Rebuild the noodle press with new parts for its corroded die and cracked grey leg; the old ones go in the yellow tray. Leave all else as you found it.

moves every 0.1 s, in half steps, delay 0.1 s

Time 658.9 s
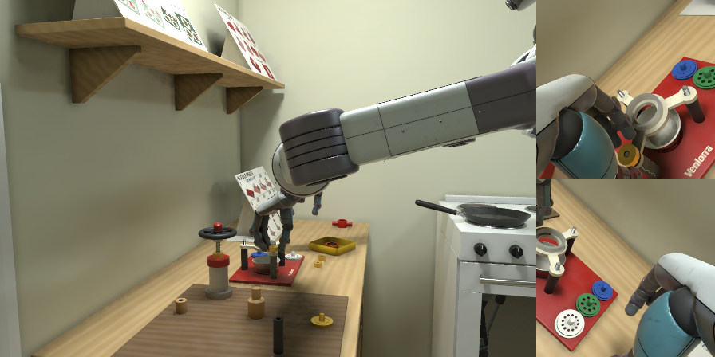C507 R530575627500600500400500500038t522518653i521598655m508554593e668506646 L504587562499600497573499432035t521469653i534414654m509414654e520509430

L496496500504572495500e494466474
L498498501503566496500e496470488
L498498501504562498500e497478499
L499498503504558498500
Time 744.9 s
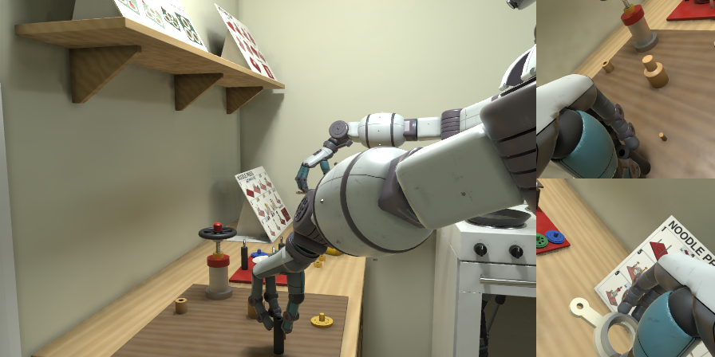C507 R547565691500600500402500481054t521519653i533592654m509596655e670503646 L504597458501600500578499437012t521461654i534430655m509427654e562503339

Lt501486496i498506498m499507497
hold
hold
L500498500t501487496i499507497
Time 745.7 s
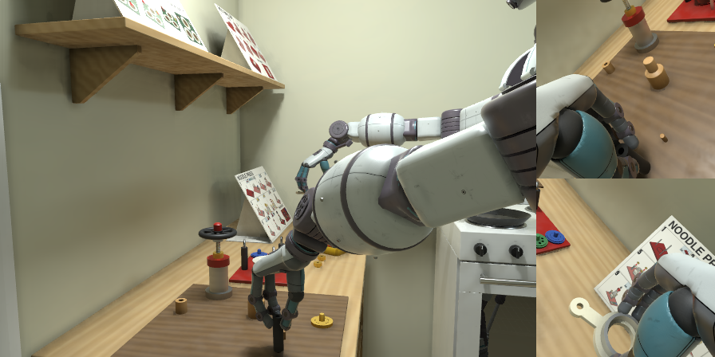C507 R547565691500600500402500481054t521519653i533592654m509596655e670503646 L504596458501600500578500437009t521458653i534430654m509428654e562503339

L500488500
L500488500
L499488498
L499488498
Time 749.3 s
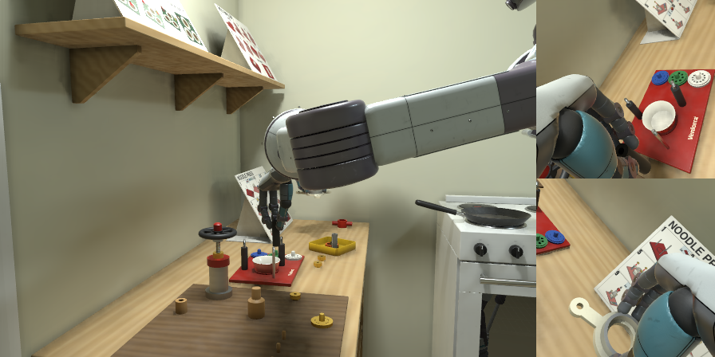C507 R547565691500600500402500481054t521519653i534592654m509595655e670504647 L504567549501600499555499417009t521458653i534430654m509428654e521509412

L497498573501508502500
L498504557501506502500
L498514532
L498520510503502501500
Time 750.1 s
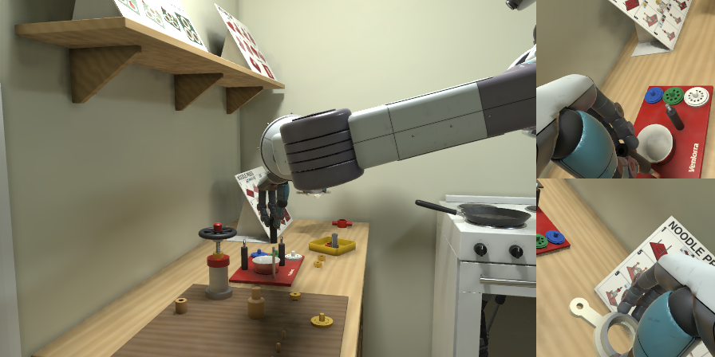C507 R547564691500600500402500481054t521519653i534592654m509595655e670503647 L503569562500600500551500414009t521458653i534430654m509428654e521511424

hold
hold
L501504497
L501506497
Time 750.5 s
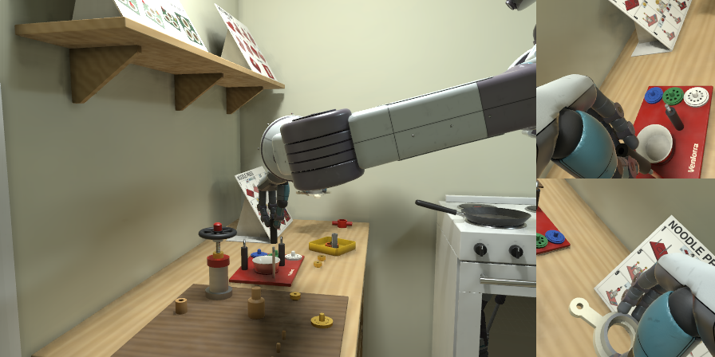C507 R547565691500600500402500481054t521519653i534592654m509595655e670503647 L504570562500600500551500414009t521458653i534430654m509428654e521511424

L501508497
L502506499
hold
hold
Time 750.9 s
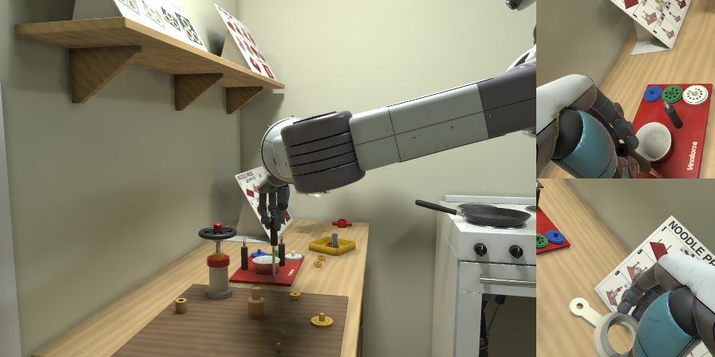C507 R547565691500600500402500481054t521519653i534592654m509595655e670503647 L504571562500600500551500414009t521458653i534430654m509428654e521512423

hold
L500500500
L498502501
L498504501
hold
L500502500
L500502500
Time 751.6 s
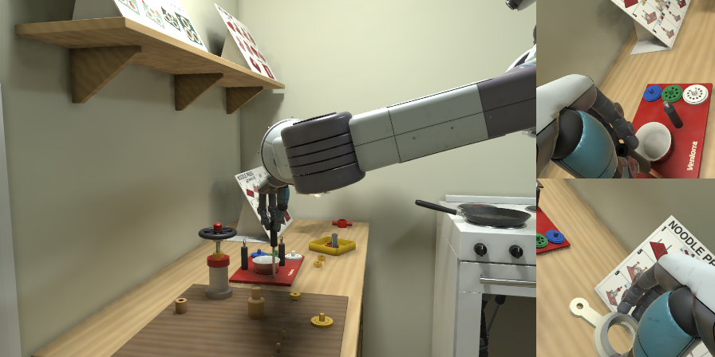C507 R547565691500600500402500481054t521519653i534592654m509595655e670503647 L504572562500600500551500414009t521458653i534430654m509428654e521512424

L499504498
L501504497
L502504499
L500504500
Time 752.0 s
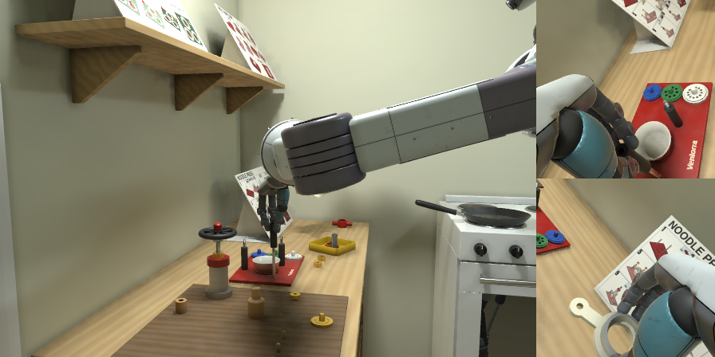C507 R547565691500600500402500481054t521519653i534592654m509595655e670503647 L504573562500600500551500414009t521458653i534430654m509428654e521513424

L500506500
L500506500
L500506500e499496503
L500508500
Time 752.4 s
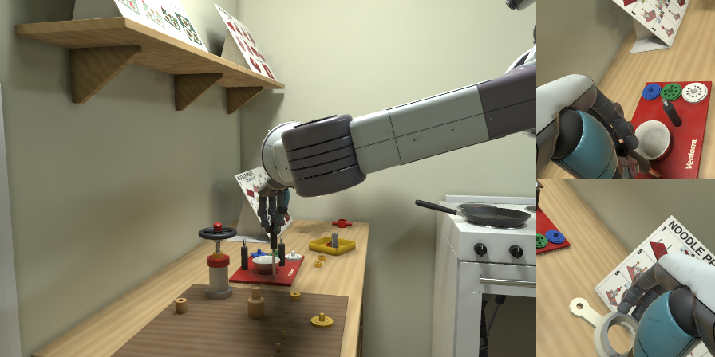C507 R547565691500600500402500481054t521519653i534592654m509595655e670503647 L504574562500600500551500414009t521458653i534430654m509428654e521513424

Rt502518498i499493499m501489497 L499508498
L501512497
L499510498
L500512500
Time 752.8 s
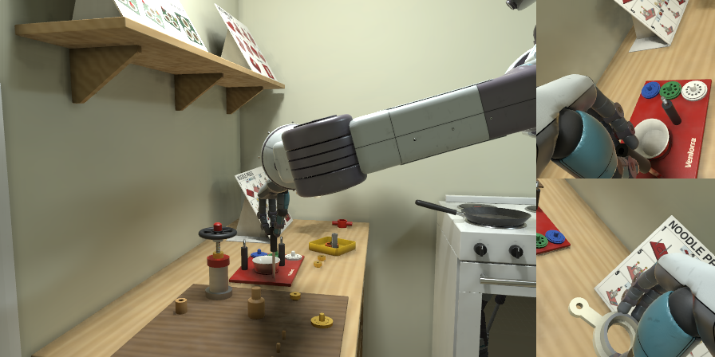C507 R547565691500600500402500481054t522519653i534592654m510596655e670503647 L504576562500600500551500414009t521458653i534430654m509428654e522514424

L500512500
L500500500
L500494500
hold
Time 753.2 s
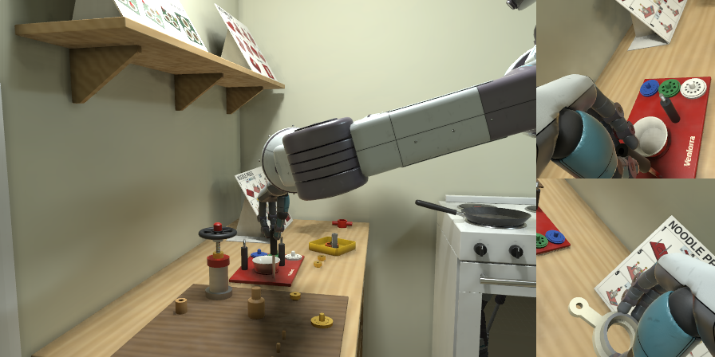C507 R547565691500600500402500481054t522519653i534592654m510596655e670504647 L504577562500600500551500414009t521458653i534430654m509428654e522515424

hold
hold
hold
hold
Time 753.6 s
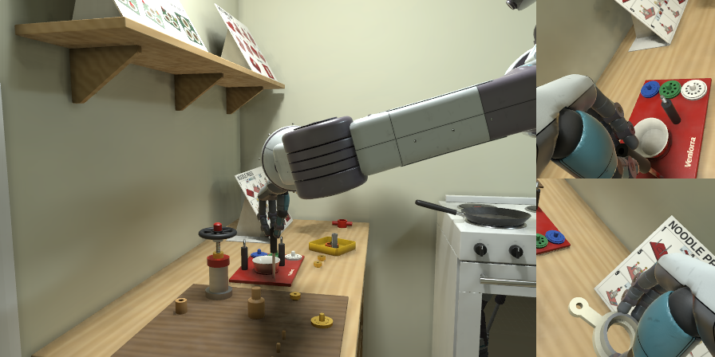C507 R547565691500600500402500481054t522519653i534592654m510596655e670503647 L504576562500600500551500414009t521458653i534430654m509428654e522514424

L500504500
L500506500497498499500
L500510500
L498514501
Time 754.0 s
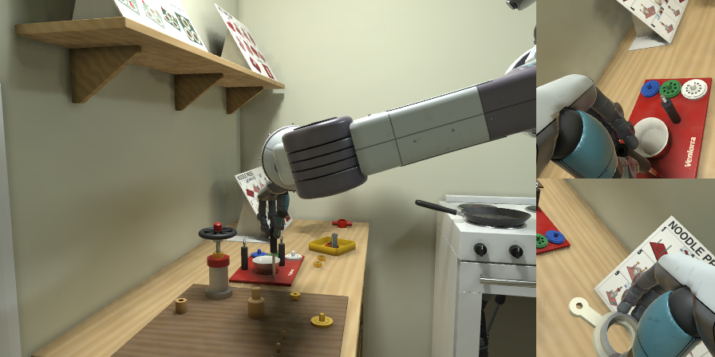C507 R547564691500600500402500481054t522519653i534592654m510596655e670503647 L504577562500600499552499414009t521458653i534430654m509428654e522514424

L500500500
hold
hold
hold
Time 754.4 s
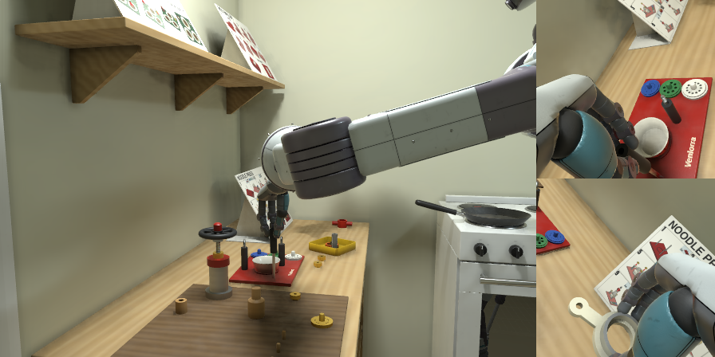C507 R546565691500600500402500481054t522519653i534592654m510596655e670503647 L503577562500600499552499414009t521458653i534430654m509428654e522514425

hold
hold
L498500501
L500502500
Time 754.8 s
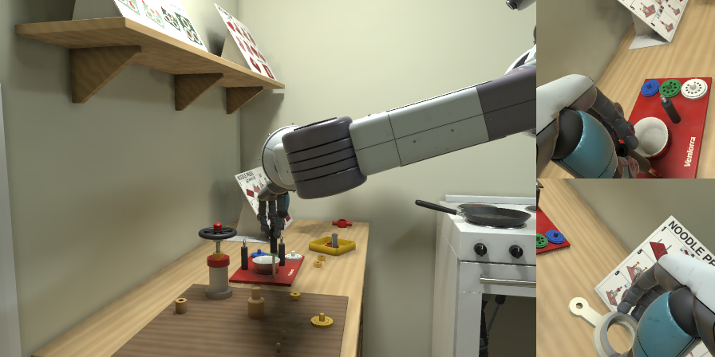C507 R547565691500600500402500481054t522519653i534592654m510596655e670503647 L503577562500600499552499414009t521458653i534430654m509428654e522514425

L500504500
hold
L499504498
L500504500
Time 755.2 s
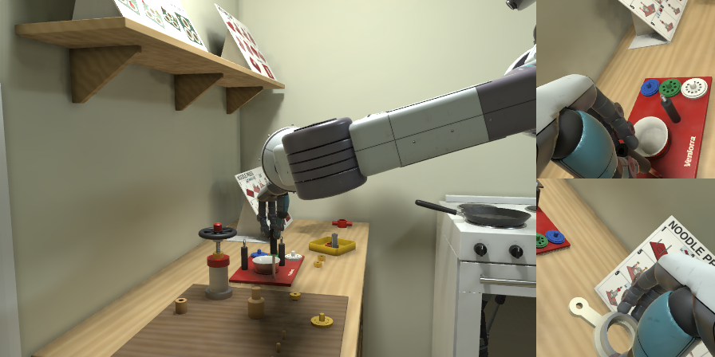C507 R547565691500600500402500481054t522519653i534592654m510596655e670503647 L503577562500600499552499414009t521458653i534430654m509428654e522515425

L500506500
L500506500
hold
L502504499
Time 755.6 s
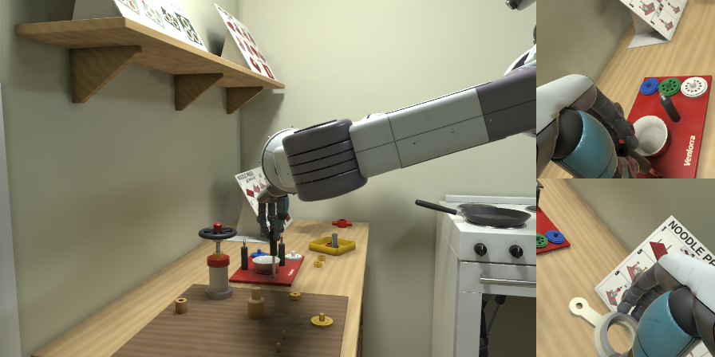C507 R547565691500600500402500481054t522519653i534592654m510596655e670503647 L503579562500600499552499414009t521458653i534430654m509428654e522515425

L502504499
L500506500
L500504500
L500504500
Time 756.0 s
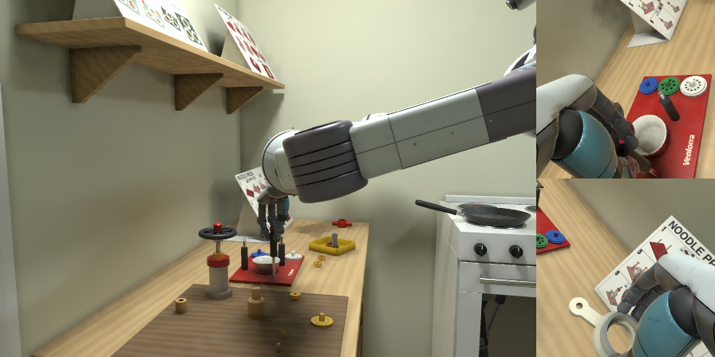C507 R547565691500600500402500481054t522519653i534592654m510596655e670503647 L503580562500600499552499414009t521458653i534430654m509428654e522516425

L499504498
L499504498
L500504500
L500504500
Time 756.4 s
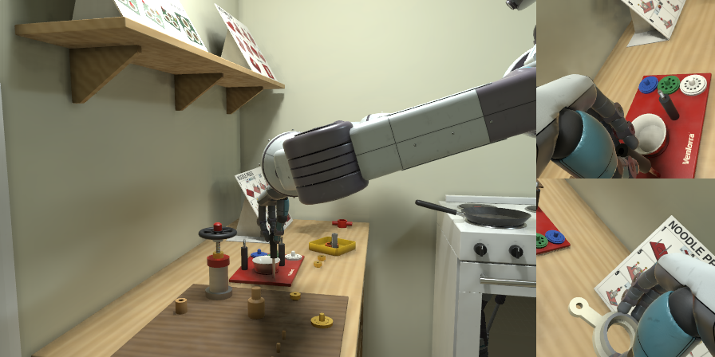C507 R547565691500600500402500481054t522519653i534592654m510596655e670503647 L503581562500600499552499414009t521458653i534430654m509428654e522517425

L500506500
hold
L502504499
L502504499
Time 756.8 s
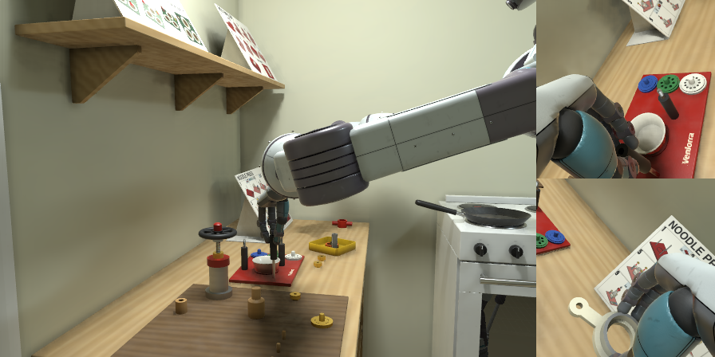C507 R547565691500600500402500481054t522519653i534592654m510596655e670503647 L503582562500600499552499414009t521458653i534430654m509428654e522517425

L500506500t502486496i498507498
L500506500
hold
L500504500
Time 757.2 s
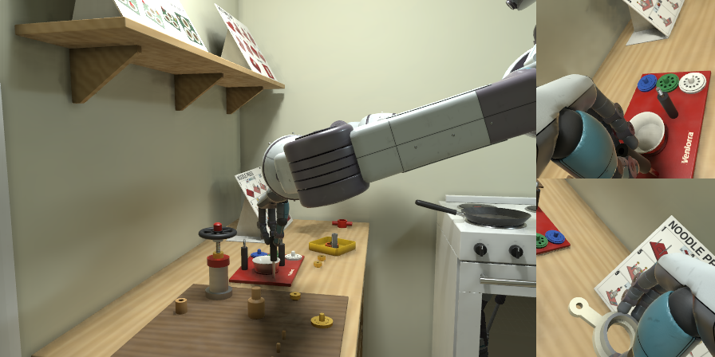C507 R547565691500600500402500481054t522519653i534592654m510596655e670503647 L503583562500600499552499414009t521458653i534430654m509428654e523518425

L500504500
L502506499
L501506497
hold
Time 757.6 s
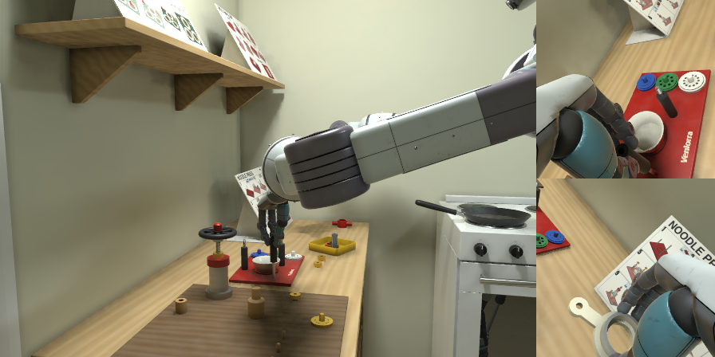C507 R547565691500600500402500481054t522519653i534592654m510596655e670503647 L504584562500600499552499414009t522458653i534430654m509428654e523518425

L500504500
L500506500
hold
L499504498
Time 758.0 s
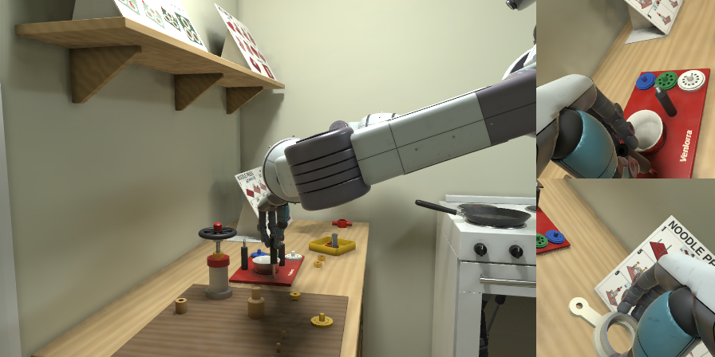C507 R547565691500600500402500481054t522519653i534592654m510596655e670503647 L504585562500600499552499414009t522458653i534430654m509428654e523519425

L499504498
L500506500
L500504500
L499504498
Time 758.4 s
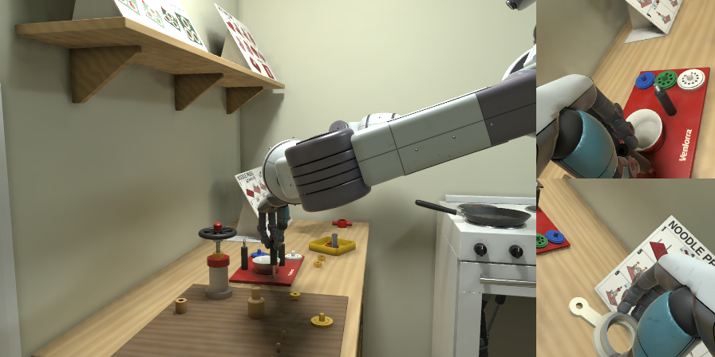C507 R547565691500600500402500481054t522519653i534592654m510596655e670503647 L504586562500600499552499414009t522458653i534430654m509428654e523519425

L499504498
hold
L500504500
Rt503518497m499488496 L500504500
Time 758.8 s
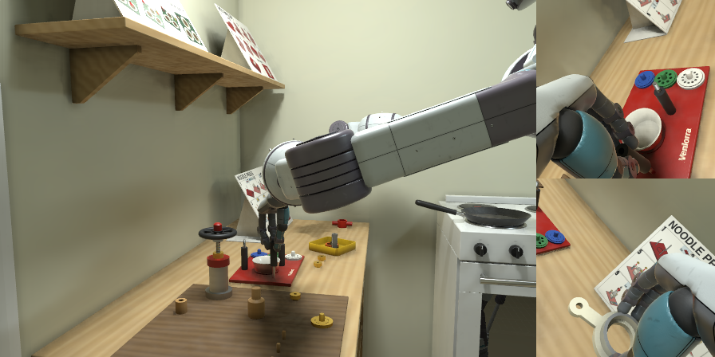C507 R547565691500600500402500481054t522519653i534592654m510596655e670503647 L503587562500600499552499414009t522458653i534430654m509428654e523520425

L499504498
L499504498t500487496i498508497
L500504500
L500506500
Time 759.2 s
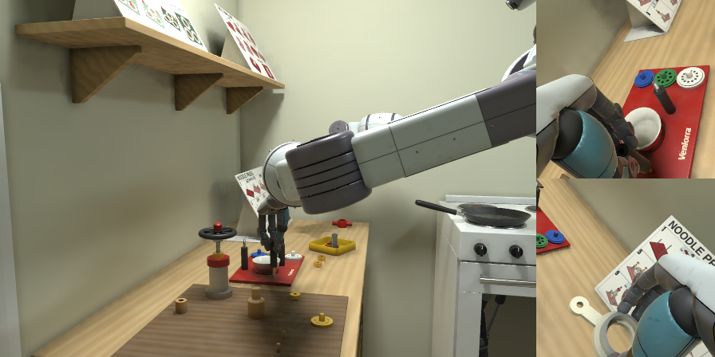C507 R547565691500600500402500481054t524519653i534592655m509595654e670503647 L503587562500600499552499414009t521458653i533430654m509428654e524520425

Rt500518497
L501502497
L501502497
L499504498
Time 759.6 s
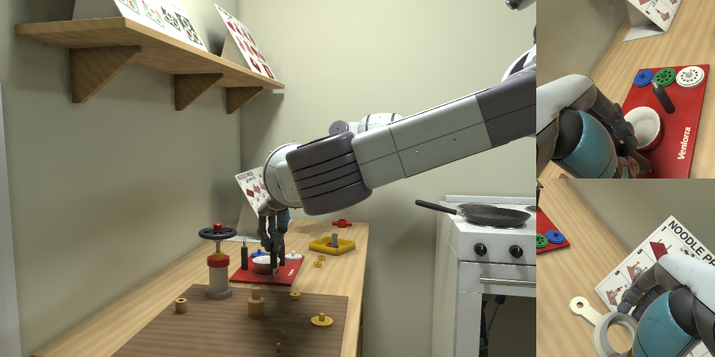C507 R547565691500600500402500481054t523519653i534592655m509595654e670503647 L504588562500600499552499414009t521458653i533430654m509428654e524521425

L499506498
hold
hold
L499502498
L499504498
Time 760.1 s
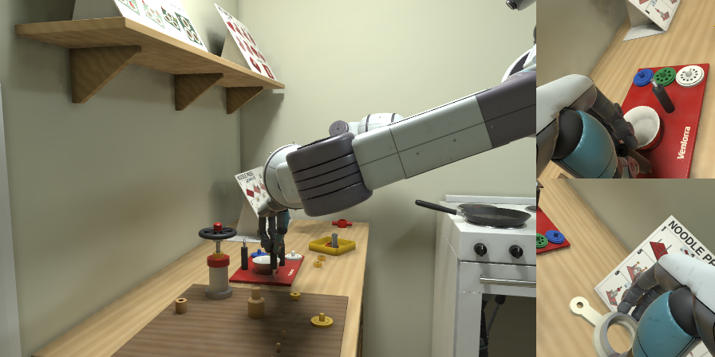C507 R547565691500600500402500481054t523519653i534592655m509595654e670503647 L503589562500600499552499414009t521458653i533430654m509428654e524521425

Rt499518498
L499504498
hold
L499504498
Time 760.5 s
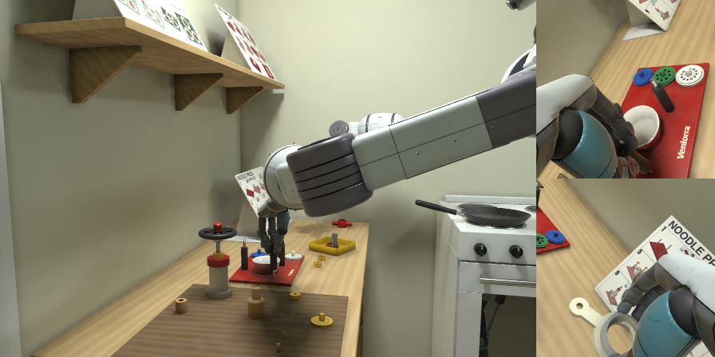C507 R547565691500600500402500481054t522519653i534592655m509595654e670503647 L503589562500600499552499414009t521458653i533430654m509428654e524521425

hold
L499504498
hold
L499504498
L499504498
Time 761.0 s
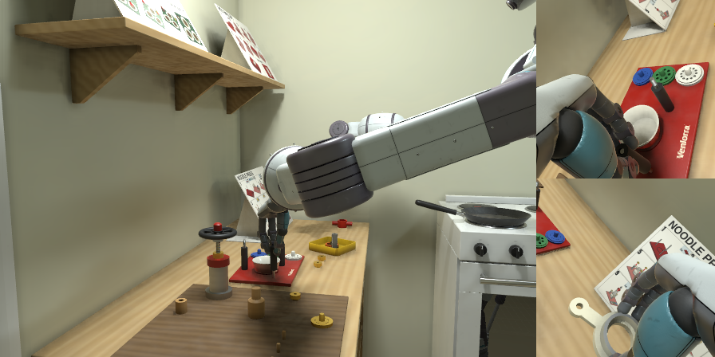C507 R547565691500600500402500481054t522519653i534592655m509595654e670503647 L503590562500600499552499414009t521458653i533430654m509428654e524522425

hold
L499504498
hold
L499504498
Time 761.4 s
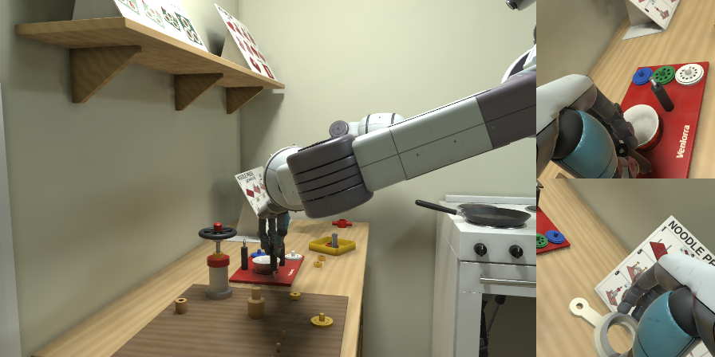C507 R547565691500600500402500481054t522519653i534592655m509595654e670503647 L503590562500600499552499414009t521458653i533430654m509428654e524522425

hold
L499504498
hold
L499504498
L499504498
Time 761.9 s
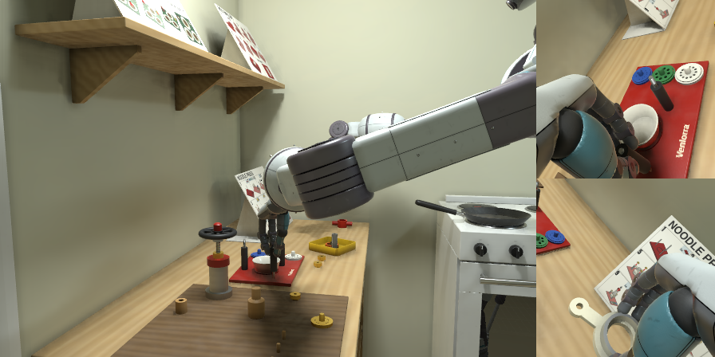C507 R547565691500600500402500481054t522519653i534592655m509595654e670503647 L503591562500600499552499414009t521458653i533430654m509428654e524522425

hold
L499504498
hold
hold
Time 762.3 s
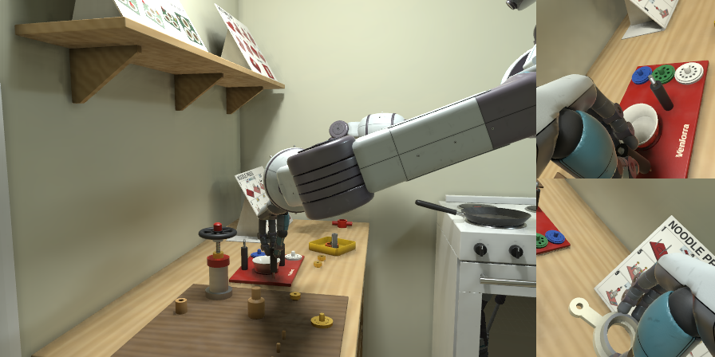C507 R547565691500600500402500481054t522519653i534592655m509595654e670503647 L503591562500600499552499414009t521458653i533430654m509428654e524522425

L499504498
hold
hold
L499502498
L499504498
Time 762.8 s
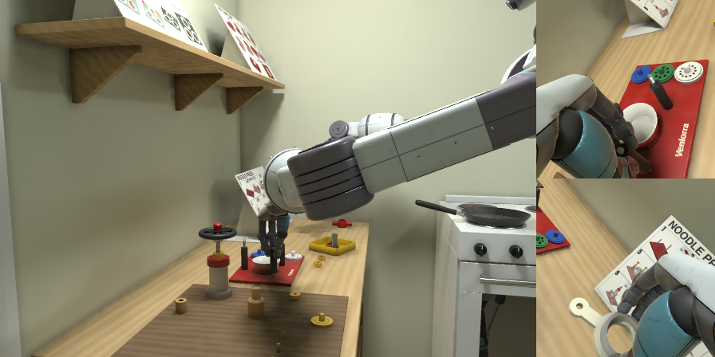C507 R547565691500600500402500481054t522519653i534592655m509595654e670503647 L503592562500600499552499414009t521458653i533430654m509428654e524523425

hold
hold
L499502498
L499504498
hold
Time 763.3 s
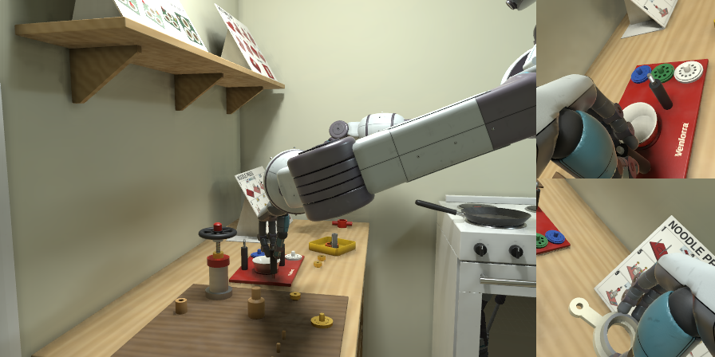C507 R547565691500600500402500481054t522519653i534592655m509595654e670503647 L504592562500600499552499414009t521458653i533430654m509428654e524523425

hold
L499502498
L499504498
hold
hold
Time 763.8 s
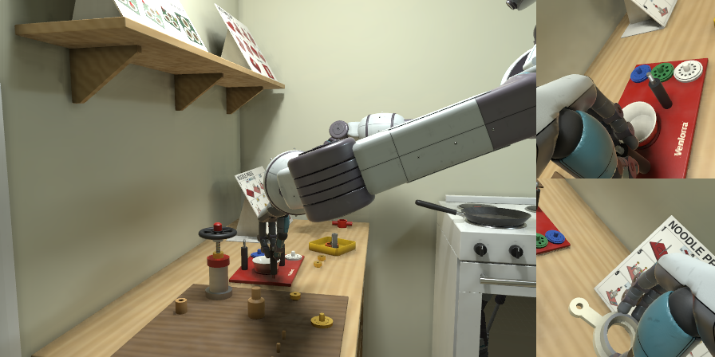C507 R547565691500600500402500481054t522519653i534592655m509595654e670503647 L504593562500600499552499414009t521458653i533430654m509428654e525523425

L499502498
L499504498
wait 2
L499502498
L499504498
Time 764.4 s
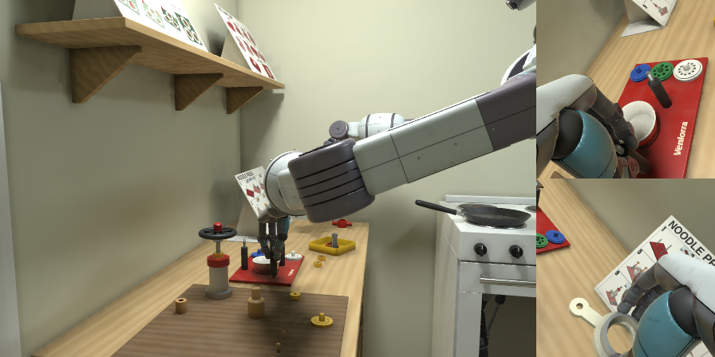C507 R547565691500600500402500481054t522519653i534592655m509595654e670503647 L504593562500600499552499414009t521458653i533430654m509428654e525524426

hold
hold
L499502498
L499504498
hold
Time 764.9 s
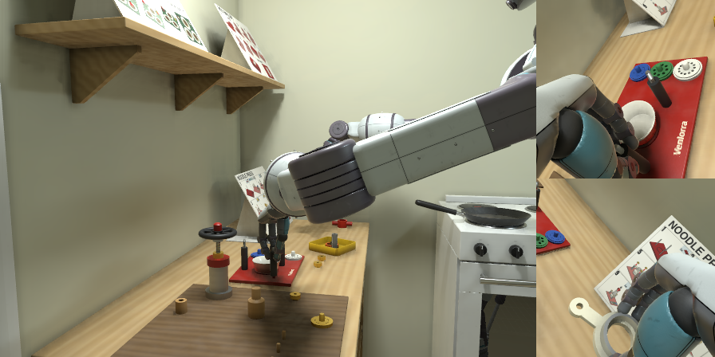C507 R547565691500600500402500481054t522519653i534592655m509595654e670503647 L504594562500600499552499414009t521458653i533430654m509428654e525524426

hold
L499502498
L499504498
hold
L499504498
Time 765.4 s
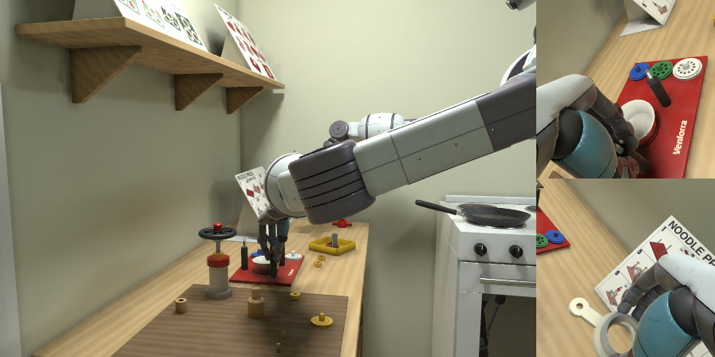C507 R547565691500600500402500481054t522519653i534592655m509595654e670503647 L504594562500600499552499414009t521458653i533430654m509428654e525524426

hold
hold
L499504498
hold
hold
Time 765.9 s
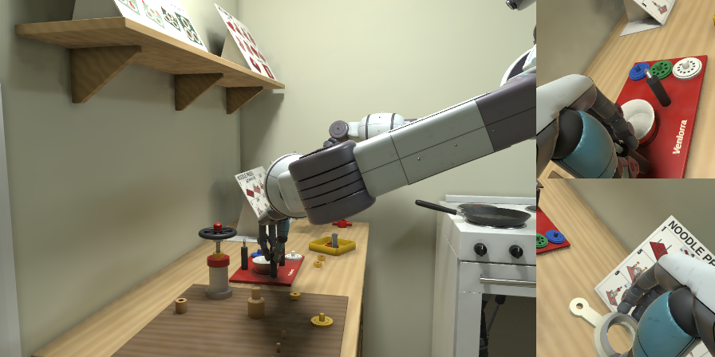C507 R547565691500600500402500481054t522519653i534592655m509595654e670503647 L504595562500600499552499414009t521458653i533430654m509428654e525525426

L499502498
L499504498
hold
L499504498
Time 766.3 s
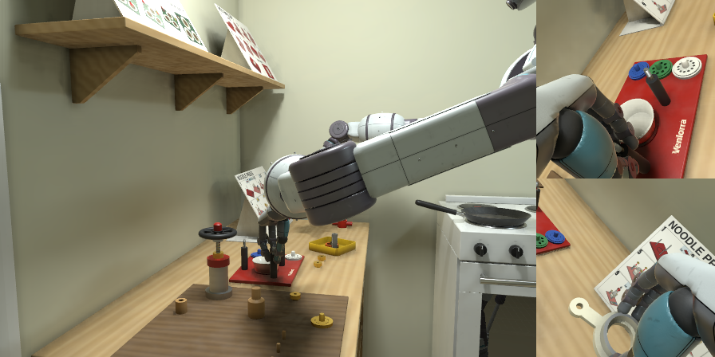C507 R547565691500600500402500481054t522519653i534592655m509595654e670503647 L504596562500600499552499414009t521458653i533430654m509428654e525525426

hold
L499504498
hold
L499504498
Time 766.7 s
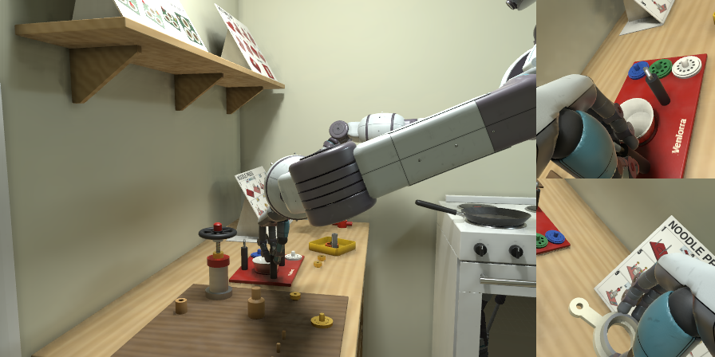C507 R547565691500600500402500481054t522519653i534592655m509595654e670503647 L503596562500600499552499414009t521458653i533430654m509428654e525525426

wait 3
Lt500490498i499506498m500505498
Lt500497499i500502499m500502499
Lt500501500i500499500m500499500
hold
Rt500518497m501489497 Li499499500m500499500
Lt500501500m500499500
Lt500503500i500497500m500497500
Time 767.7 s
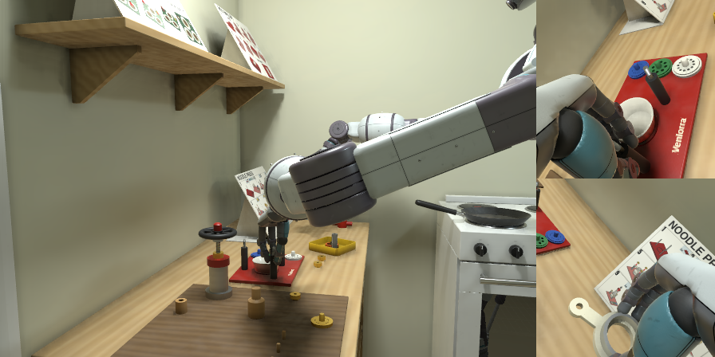C507 R547565691500600500402500481054t521519653i534592655m510596655e670503647 L503596562500600499552499414013t521460653i533428655m509426654e525525426

Lt500507500i500491500m500492500
Lt500509500i500486500m500488500
Lt500508500i500488500m500490500
Lt500504500i500494500m500495500
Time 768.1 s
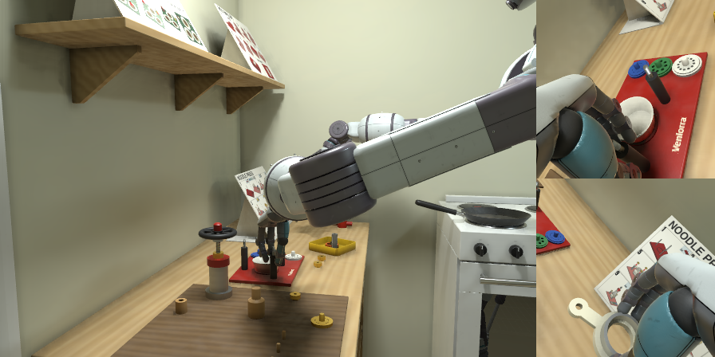C507 R546565691500600500402500481054t521519653i534592655m510596655e670503647 L503596562500600499552499415031t521468653i533416655m509416654e525525426

Li500499500
hold
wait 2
R494500483500498500500 L500494500
R485500463 L500486500
